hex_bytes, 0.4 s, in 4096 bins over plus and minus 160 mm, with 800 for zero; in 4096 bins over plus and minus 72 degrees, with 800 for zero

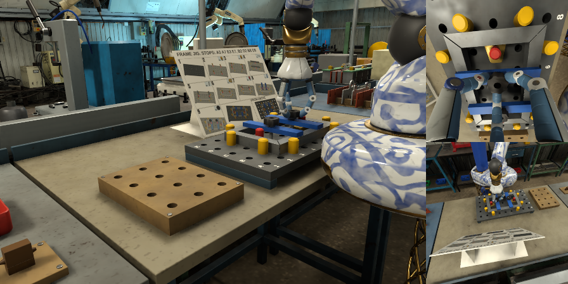R 219 199 923, 0 100 0, 17 0 -99, 32, tips 0 -24 146, 21 12 146, -20 12 146. Base. Camera 298, -1 29 96, 100 2 0

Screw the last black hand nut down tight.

7FC7FE8007FF800868E118007838408A885E86D766850859800800800
